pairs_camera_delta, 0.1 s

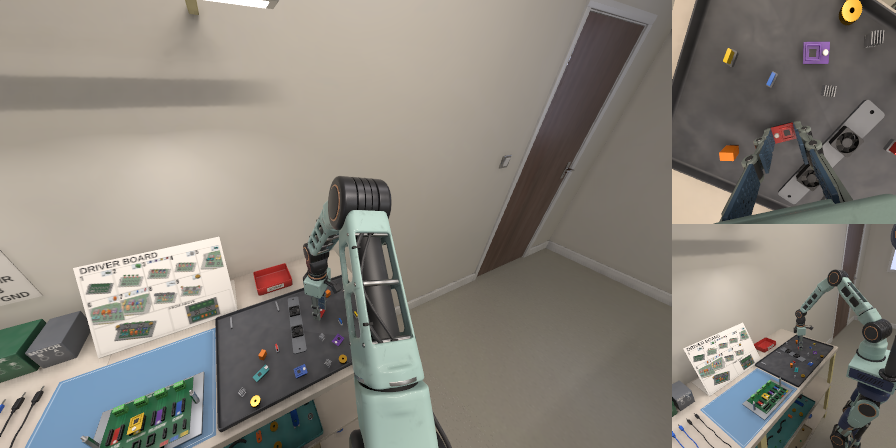R -62 326 846, 0 86 51, -36 47 -80, 34. Base. Camera 742, 0 -86 -51

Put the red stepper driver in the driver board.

position x=-4 y=-26 z=-18 rotation rx=+0.1 ry=+0.4 rz=+0.3 grip=-34 | base forward=+0 left=+0 turn_left=+0.0
